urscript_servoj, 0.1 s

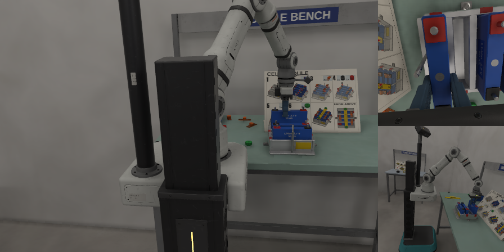R joints 31 35 102 0 43 58, 522 -281 121, 0 1 -100, -100 0 0, 27. Torso joints 573. Base. Camera -898 -154 532, 93 20 -31, 19 -98 -6
servoj([0.5484, 0.6128, 1.7756, 0.0040, 0.7591, 1.0204])
rq_move(193)
set_torso([0.573])
set_base([0.000, 0.000, 0.0000])

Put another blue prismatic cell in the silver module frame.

servoj([0.5462, 0.6156, 1.7792, -0.0039, 0.7489, 1.0286])
rq_move(255)
set_base([0.000, 0.000, -0.0002])
